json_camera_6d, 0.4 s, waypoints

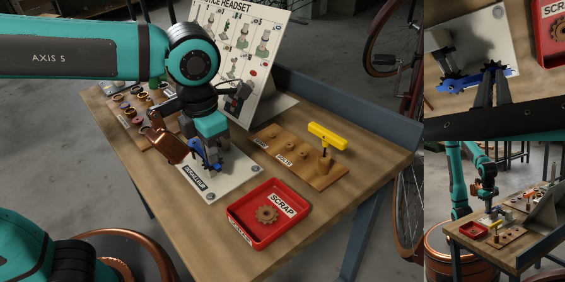R -2 31 607, 15 76 64, 49 51 -71, 7. Camera 1291, -15 -76 -64
{"arm": {"position": [-0.002, 0.031, 0.607], "rotation": [0.861, -0.416, 0.292, 0.486, 0.506, -0.713], "gripper": 0.007}}

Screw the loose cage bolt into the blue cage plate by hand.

{"arm": {"position": [-0.001, 0.030, 0.606], "rotation": [0.744, -0.515, 0.425, 0.650, 0.411, -0.639], "gripper": 0.022}}
